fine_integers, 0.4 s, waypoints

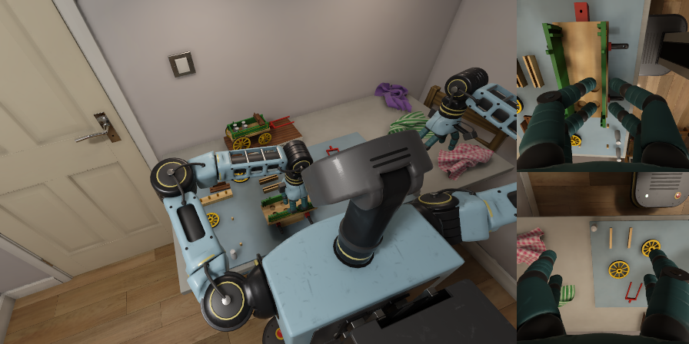R 305 -471 1035, 0 0 -100, 0 100 0, 112, tips 19 -65 131, 19 65 131, -19 65 131, -19 -65 131. L 338 -19 939, 5 1 -100, -100 2 -5, 15, tips 19 15 131, 19 -16 131, -19 -16 131, -19 16 131. Base. Camera -100 190 1629, 66 -16 -74, -33 -94 -8
30524,-47082,103543,4,-31395,-32,11170,1858,-6526,13126,1857,6526,13129,-1857,6526,13129,-1857,-6527,13129,33818,-1945,93877,-21631,22162,-484,1498,1861,1534,13074,1857,-1584,13113,-1857,-1578,13061,-1857,1567,13087,0,0,0

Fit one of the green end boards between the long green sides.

34550,-41426,100818,3276,-31189,-37,7575,1858,-4398,13091,1857,4531,13109,-1857,4530,13109,-1857,-4533,13109,34743,3027,96797,-21649,22183,-451,1497,1861,1597,13074,1857,-1589,13111,-1857,-1589,13056,-1857,1578,13082,-13,15,1
